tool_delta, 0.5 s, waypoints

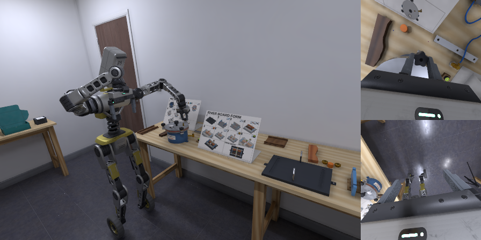R -310 262 924, 0 100 0, -64 0 -77, 110. L -6 548 1593, 10 97 22, 90 0 -44, 33. Base. Camera 699, -3 33 94, 100 9 0

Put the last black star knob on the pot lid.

R500500501 L499500502499500501519 B500500500
